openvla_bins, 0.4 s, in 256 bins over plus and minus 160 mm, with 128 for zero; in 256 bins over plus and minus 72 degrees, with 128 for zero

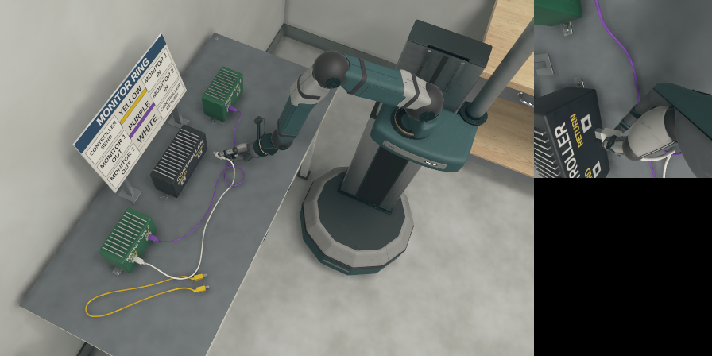R -157 -76 1592, -97 21 -9, -4 23 97, 3, tips 21 33 125, 16 57 126, 7 45 63. Base. Camera 1454, 3 -46 -89

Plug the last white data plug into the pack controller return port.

113 133 140 126 132 129 0 128 128 128 128 128 128 128 128 128 128 128 128
